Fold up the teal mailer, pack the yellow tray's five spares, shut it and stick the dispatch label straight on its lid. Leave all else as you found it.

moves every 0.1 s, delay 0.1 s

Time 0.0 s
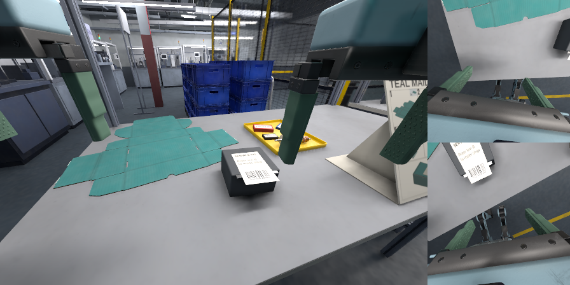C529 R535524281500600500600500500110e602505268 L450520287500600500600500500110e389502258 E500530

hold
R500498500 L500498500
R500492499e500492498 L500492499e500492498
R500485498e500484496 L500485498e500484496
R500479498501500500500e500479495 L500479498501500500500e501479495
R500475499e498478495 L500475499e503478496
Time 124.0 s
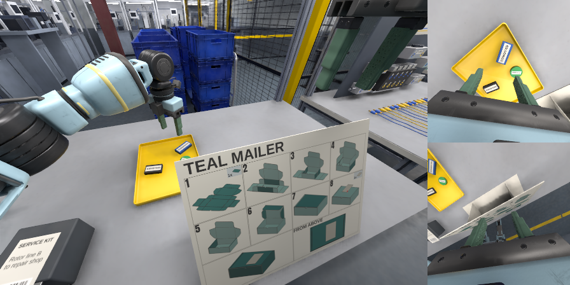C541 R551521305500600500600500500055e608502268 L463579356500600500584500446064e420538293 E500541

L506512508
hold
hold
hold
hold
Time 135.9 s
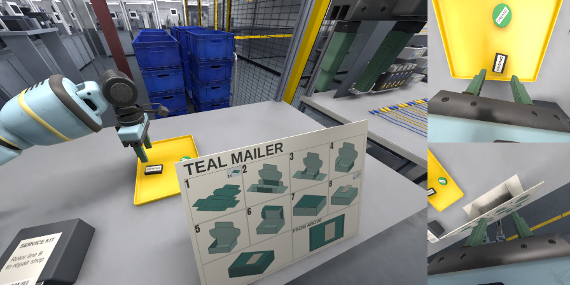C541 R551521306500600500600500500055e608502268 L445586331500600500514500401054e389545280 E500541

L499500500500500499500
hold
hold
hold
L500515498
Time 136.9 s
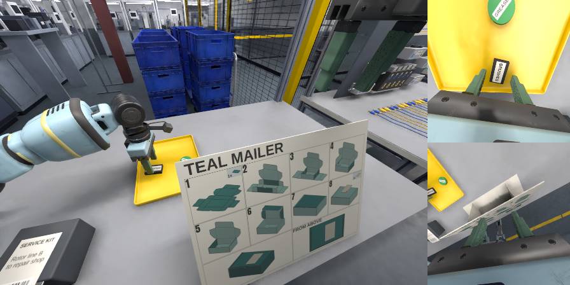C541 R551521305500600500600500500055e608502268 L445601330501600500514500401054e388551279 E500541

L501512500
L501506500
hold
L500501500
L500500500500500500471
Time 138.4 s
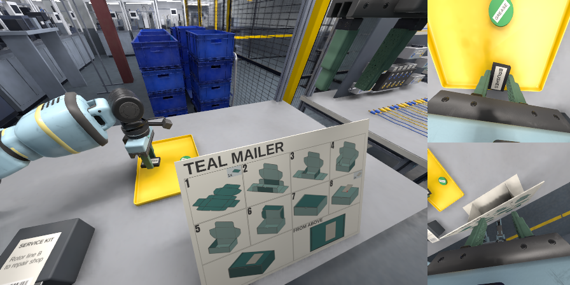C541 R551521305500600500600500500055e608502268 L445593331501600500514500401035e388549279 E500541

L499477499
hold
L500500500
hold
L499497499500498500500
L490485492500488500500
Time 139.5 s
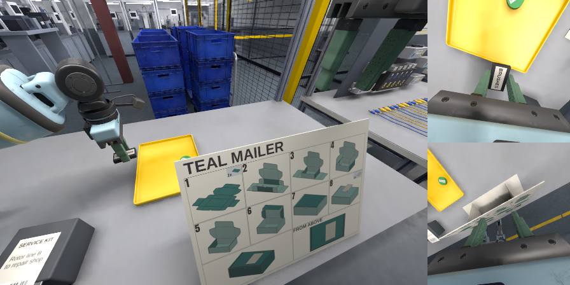C541 R551521305500600500600500500055e608502268 L432578320501600501548500412035e376542269 E500541

L457504467499476500500
L458500469500476500500
L459501466499476500500
L459500465499476500500
L458500466499476501500
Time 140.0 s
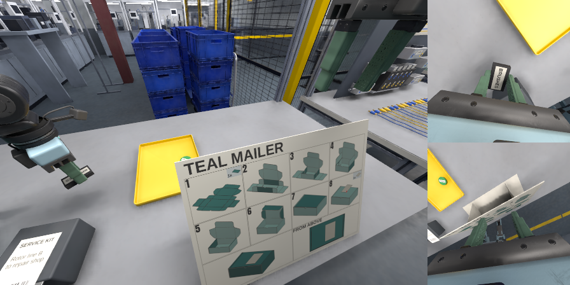C541 R551521305500600500600500500055e608502268 L406579300501600501585500447035e358542239 E500541

L457499468499476501500
L456499469500476500500
L455499470500476500500
L453498471500476500500
L450498472499476500500e500499456
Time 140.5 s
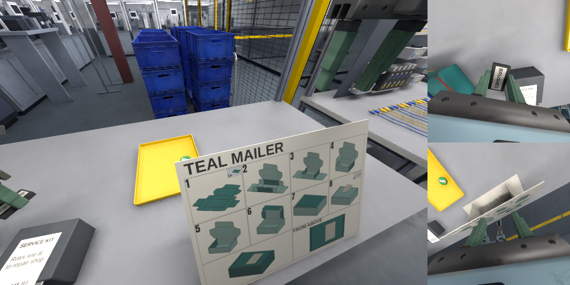C541 R551521305500600500600500500055e608502268 L382578283500600501599500490035e353540211 E500541

L449500474499476500500e502502461
L450501476500476501500
L450501476500476501500
L450501475500477500500
L451500475500482500500
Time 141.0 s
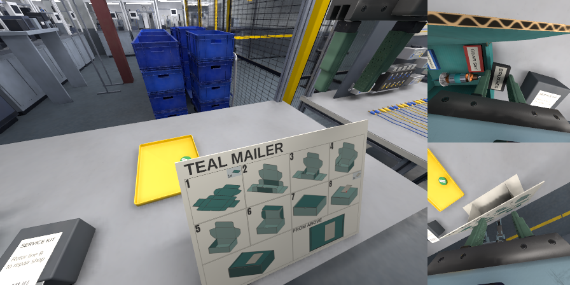C541 R551521306500600500600500500055e608502268 L357578271500600500595500531035e355541195 E500541

L452500476500487501500
L452501478500493501500e503502489
L454502479
L463507484
L474514489
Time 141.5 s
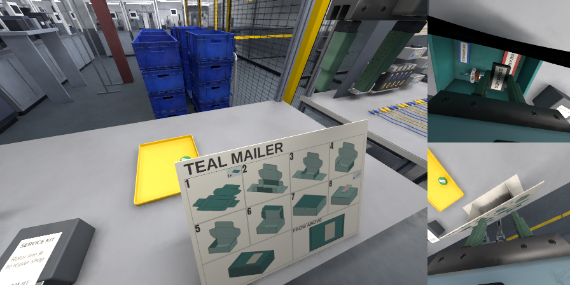C541 R551521305500600500600500500055e608502268 L331579258500600501587499550035e357540187 E500541

L487527496
L496539500
L500545501e500506499
L501545500
L501535500
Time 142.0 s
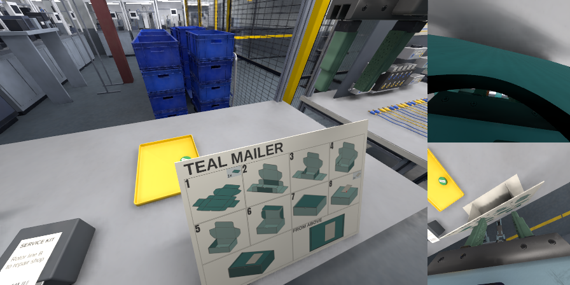C541 R551521305500600500600500500055e608502268 L324595255500600500587500550035e357541186 E500541

L500523499
L500511500
hold
hold
hold
L500502500500500500515
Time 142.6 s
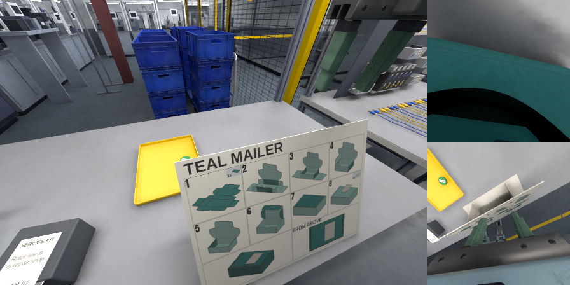C541 R550521305500600500600500500055e608502268 L324606255500600500587500550035e357542186 E500541

L500502500500500500512
hold
hold
L500487500
L501465500
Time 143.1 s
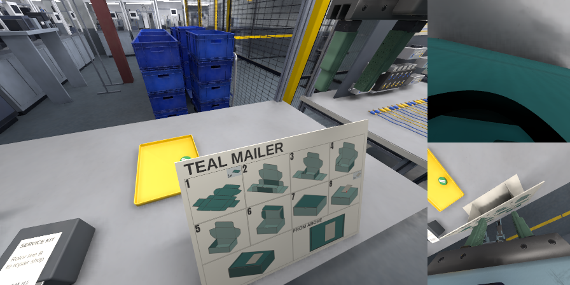C541 R551521305500600500600500500055e608502268 L324606255500600500587500550047e357542186 E500541

L502449500e501497498
L503445500e499499503
L514455505500505500500
L532473514500515500500
L546488521499521500500
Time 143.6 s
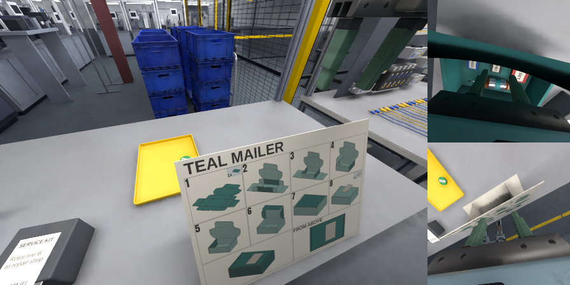C541 R551521305500600500600500500055e608502268 L327582256499600501588500547047e357540185 E500541

L551496524499523500500
L550499525500523499500e495504517
L547499526500523499500
L545499526500523500500
L546499525500523500500
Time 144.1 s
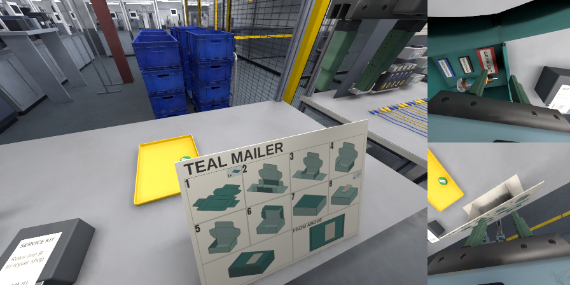C541 R550521305500600500600500501055e608502268 L352579268500600501600500507047e355541193 E500541

L547499525500523499500
L549500525500523499500
L549500525500523499500
L548498526500523500500
L546498527500523500500
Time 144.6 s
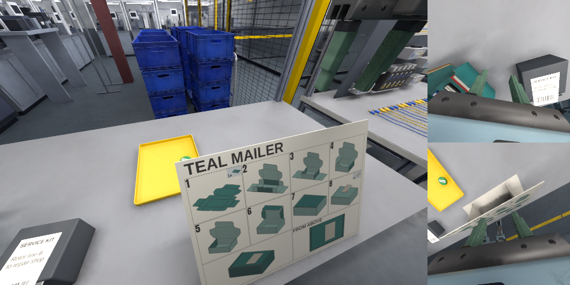C541 R551521305500600500600500500055e608502268 L379579282500600500593500464047e353541211 E500541

L546500527500522499500
L546501527500522499500
L547502527500523500500e512500549
L548503528500523500500
L549502529501523500500
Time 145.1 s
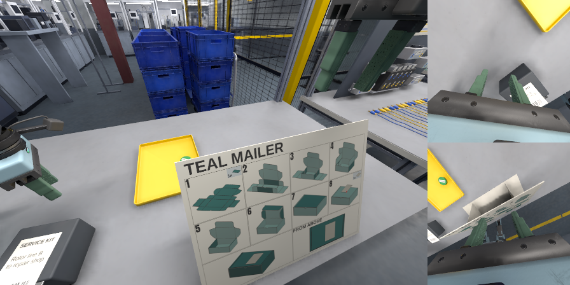C541 R551521305500600500600500500055e608502268 L404579297500600500569500428047e358542238 E500541

L548502528500523499500
L545499528500522499500
L543498528501522500500
L543499529501523500500e532497539
L544500530500523500500e535495537
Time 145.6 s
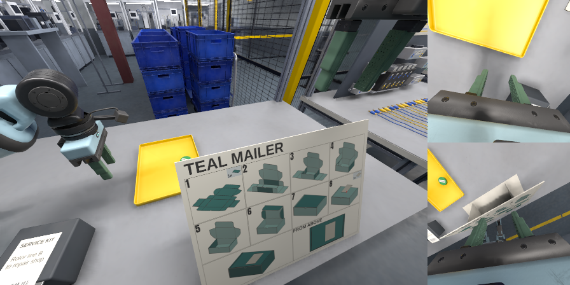C541 R551521305500600500600500500055e608502268 L430579312500600500533500406047e372543264 E500541

L546499530500523500500
L546498530501523499500
L545499531501522499500
L545500531501522500500
L546501530501523500500
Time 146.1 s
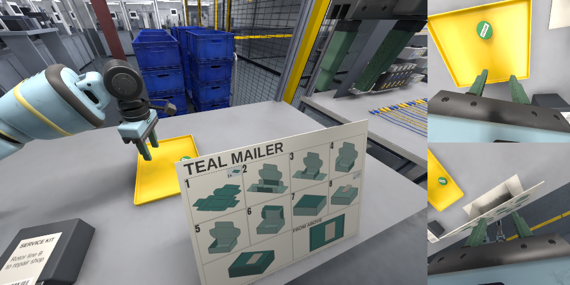C541 R550521305500600500600500500055e608502268 L457579330501600499486499401047e400541286 E500541

L540507526501523500516
L530519520501523500500e531502511
L518521513501518500500e519506506
L506511506e508505503
L500503501500501499500e501501501
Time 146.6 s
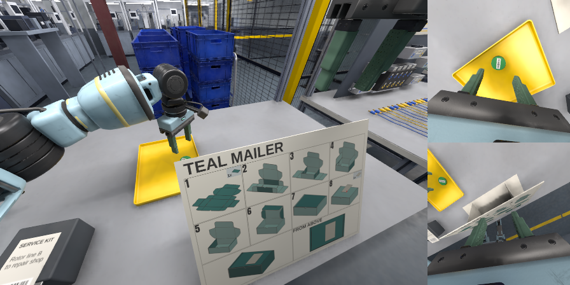C541 R551521305500600500600500500055e608502268 L473585340500600500450500414063e415542292 E500541

L499500500
hold
hold
hold
L500515499
L500529498
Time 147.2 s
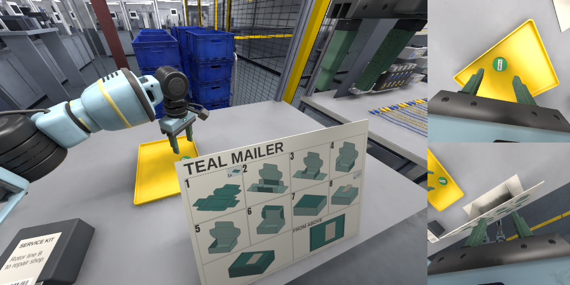C541 R550521305500600500600500501055e608502268 L473585341501600500450500414063e415542292 E500541

L500535498
L500532499
L500526500
L501519500
L501512500
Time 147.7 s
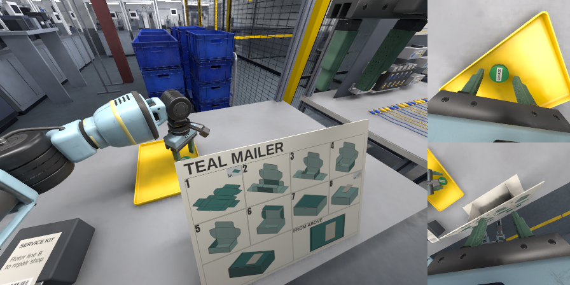C541 R551521305500600500600500500055e608502268 L473601340501600499450500413063e414551291 E500541

L501507499
L500503500
hold
hold
L500499500500500500471
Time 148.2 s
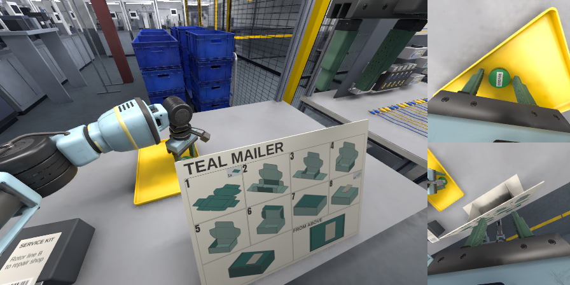C541 R551521305500600500600500500055e608502268 L474605340501600500450500413063e414553291 E500541

hold
hold
hold
L500499500
L500494500
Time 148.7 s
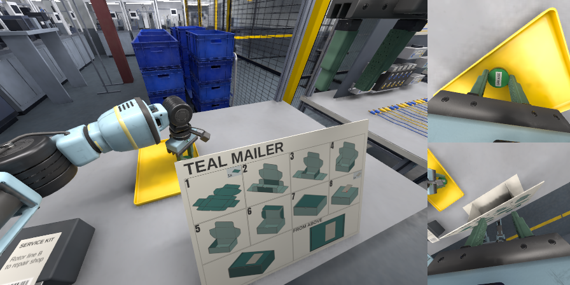C541 R551521305500600500600500500055e608502268 L474605340501600500450500413043e414553291 E500541

L499487500
L500477500
L501468499e501481502
L501462499e502478502
L501464500e502480501
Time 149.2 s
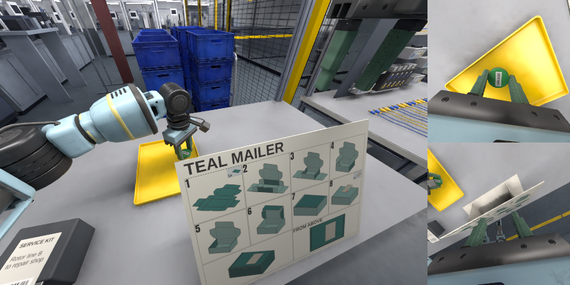C541 R551521305500600500600500500055e608502268 L474593340501600500450500413043e414548292 E500541

L501478500
L500493500
hold
hold
L493487495500488500500
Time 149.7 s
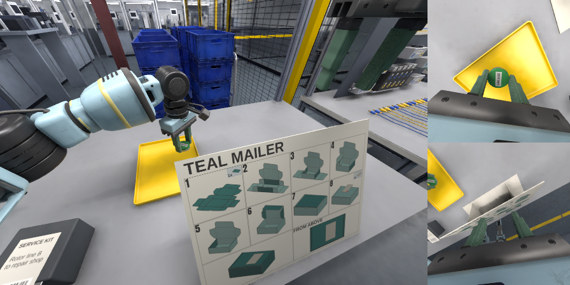C541 R551521305500600500600500500055e608502268 L474585340501600499450500413043e415542292 E500541

L484476489500476500500
L471480481500472500500
L462493475500471500500
L458499473500471500500
L457501472499471500500e457501476
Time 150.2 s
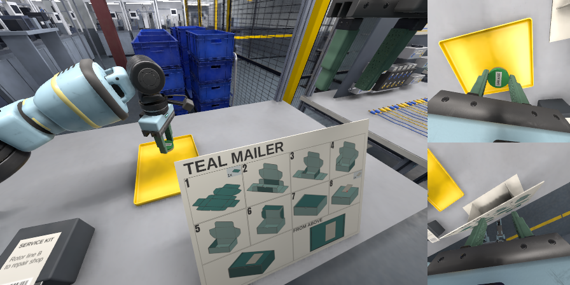C541 R551521305500600500600500501055e608502268 L458578330501600501498501400043e397541285 E500541

L457501471499471500500
L456500471499471500500
L455501470499472500500
L455500471499472500500
L455500472499471500500
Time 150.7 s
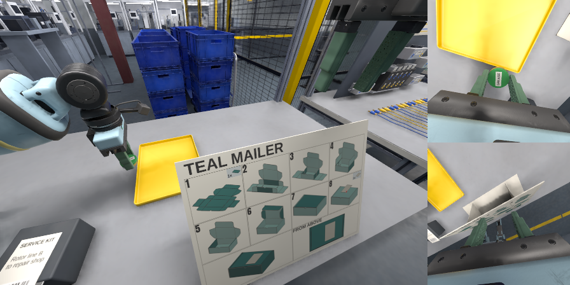C541 R551521305500600500600500501055e608502268 L436579316501600501545501411043e379542271 E500541

L455500473499471500500
L454500472499472500500e471497456
L454499471499472500500e473496452
L454499472500471500500
L455499474500471500500
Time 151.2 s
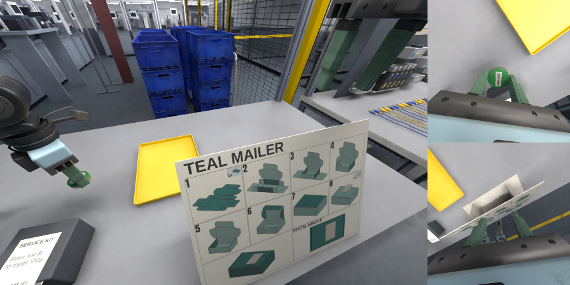C541 R550521305500600500600500501055e608502268 L409578299501600501588500452043e359542242 E500541

L456501474499472500500
L456501473499472500500
L455501473500471501500
L454501473500471501500
L455500475499472500500
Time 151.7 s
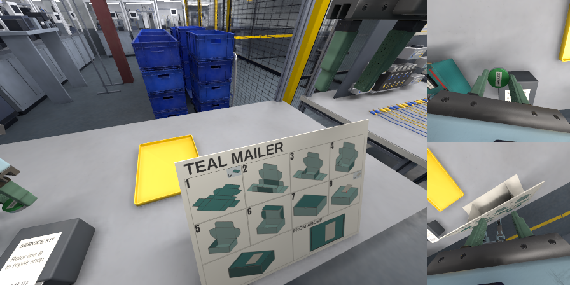C541 R551521305500600500600500500055e608502268 L387579286500600501600500500043e354541220 E500541

L455500477500472500500e500500462
L454501478500472500500e502502464
L453501477500474500500
L451500476499484501500
L450499476
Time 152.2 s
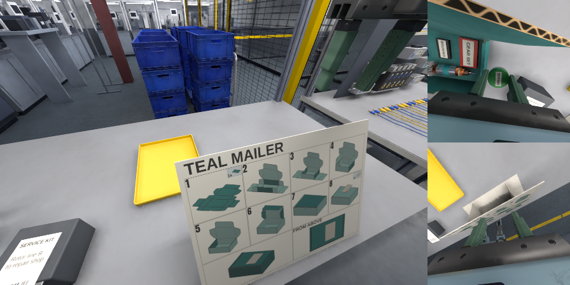C541 R551521305500600500600500500055e608502268 L361579273500600501588499548043e354541199 E500541

L457500479
L467504484
L479517490500500500500e503502489
L489531495e502504492
L495540498e501504495
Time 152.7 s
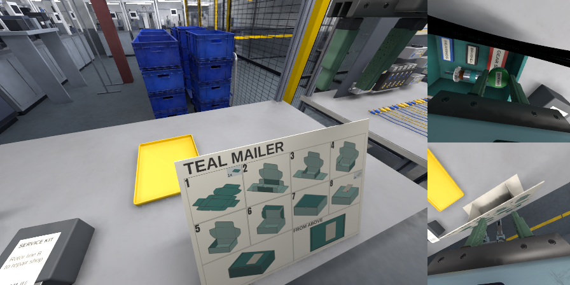C541 R551521305500600500600500500055e608501268 L343583264500600500587500550043e356539189 E500541

L498542499
L500534499
L501522499
L500511500
hold
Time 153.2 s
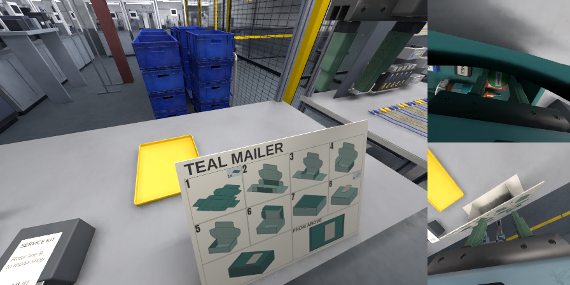C541 R551521306500600500600500500055e608502268 L342601264500600500587500550043e356541188 E500541

L500503500
hold
L500503500500500500514
L500503500500500500513
hold
hold
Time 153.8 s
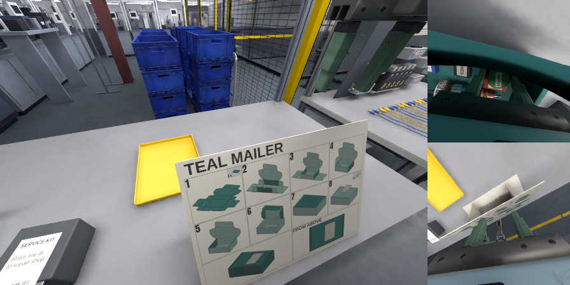C541 R551521306500600500600500500055e608502268 L342602263500600500587500550056e357541188 E500541

L500496500
L500477500
L500458499
L505450500500501500500e500500500
L513452501500503500500e499503503
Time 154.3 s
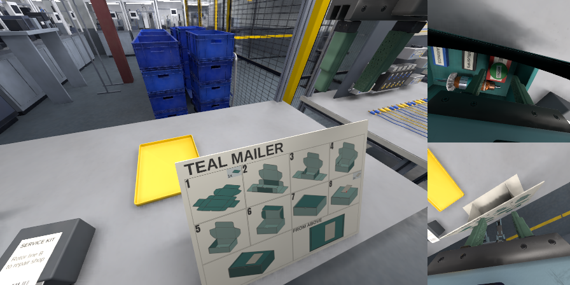C541 R551521306500600500600500500055e608502268 L342590263500600500587500550056e357540187 E500541

L527461500500506500500
L540470498500509500500e501492499
L547475497499510500500e501484500
L548478498499511500500e501480501
L548479499500511499500e501479504
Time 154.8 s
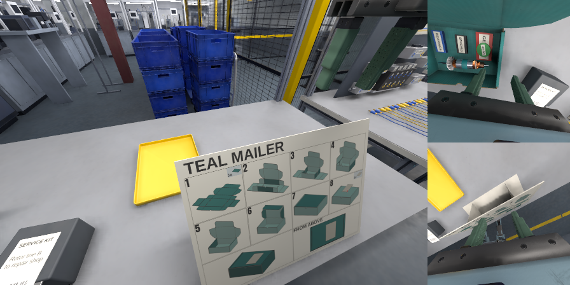C541 R550521305500600500600500501055e608502268 L361570263499600500593501537056e357537188 E500541

L548479499500511499500e501479507
L548479498500511499500e500482509
L545481496500510499500e500485510
L528489497500506499500e501489508
L510497499e501495504
